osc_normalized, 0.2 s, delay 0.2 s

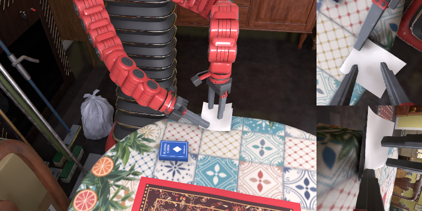R 423 361 16, 3 87 -49, 2 49 87, 0. L 378 389 45, 7 2 -100, -80 -59 -7, 47. Camera 1046 355 717, -69 -18 -70, -20 98 -5

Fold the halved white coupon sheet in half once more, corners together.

[0.000, 0.000, 0.000, 0.000, 0.000, 0.000, 1.00, -0.043, 0.008, 0.013, 0.020, -0.030, -0.220, -0.29]
